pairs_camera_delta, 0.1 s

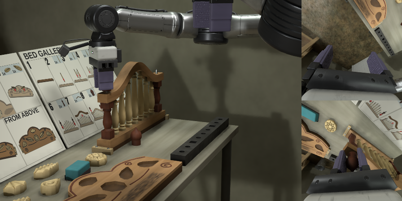R -126 -44 1256, 1 98 22, -36 -20 91, 30. L 115 -148 899, 1 98 22, -19 -22 96, 94. Base. Camera 419, -1 -98 -22

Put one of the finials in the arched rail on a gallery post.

R: position x=+0 y=+2 z=+0 rotation rx=-0.1 ry=+0.0 rz=-0.1 grip=+14 | L: position x=+0 y=+0 z=+0
